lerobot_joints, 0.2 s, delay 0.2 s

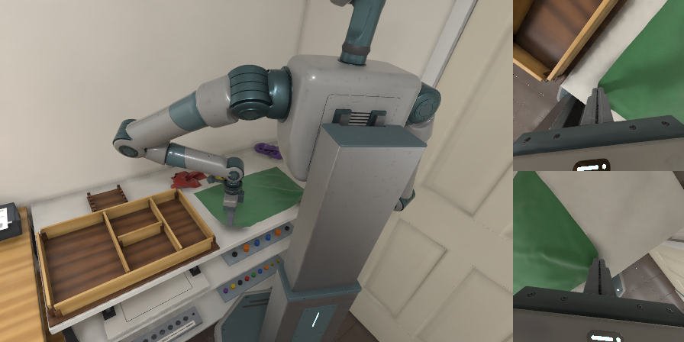R joints 2 25 -26 117 26 -101 -120, 413 -204 42, 6 8 -99, -42 -90 -10, 2. L joints 41 51 -112 136 23 -78 -6, 217 228 41, 0 -2 -100, 96 -27 1, 2. Torso joints 920. Base. Camera -587 392 855, 79 -24 -56, -21 -97 12
{"right_j1.pos": 2.4, "right_j2.pos": 24.6, "right_j3.pos": -26.2, "right_j4.pos": 117.4, "right_j5.pos": 26.2, "right_j6.pos": -101.0, "right_j7.pos": -119.8, "right_grip.pos": 1, "left_j1.pos": 41.4, "left_j2.pos": 50.9, "left_j3.pos": -111.8, "left_j4.pos": 136.4, "left_j5.pos": 23.4, "left_j6.pos": -77.7, "left_j7.pos": -5.9, "left_grip.pos": 1, "t1.pos": 919.6, "forward.pos": 0.0, "left.pos": 0.0, "turn_left.pos": 0.0}

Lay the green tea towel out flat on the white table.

{"right_j1.pos": 1.2, "right_j2.pos": 26.3, "right_j3.pos": -30.4, "right_j4.pos": 115.2, "right_j5.pos": 23.8, "right_j6.pos": -100.9, "right_j7.pos": -121.7, "right_grip.pos": 2, "left_j1.pos": 37.0, "left_j2.pos": 46.6, "left_j3.pos": -114.2, "left_j4.pos": 133.2, "left_j5.pos": 18.3, "left_j6.pos": -79.0, "left_j7.pos": -6.4, "left_grip.pos": 0, "t1.pos": 919.7, "forward.pos": -0.1, "left.pos": 0.0, "turn_left.pos": 0.0}
